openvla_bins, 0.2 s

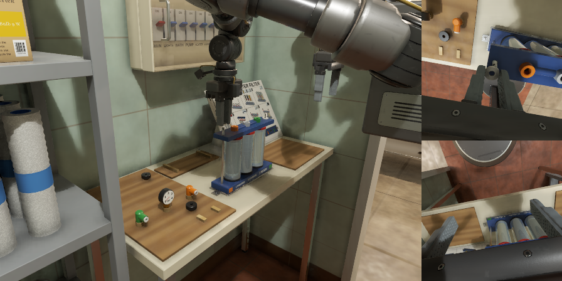R 336 -136 878, -1 94 34, -64 25 -73, 110. L 39 -59 901, -1 94 33, 69 -23 69, 21. Base. Camera 481, 1 -94 -34

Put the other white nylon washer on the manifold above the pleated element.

128 128 128 128 128 128 255 129 130 132 128 128 128 29 128 128 128
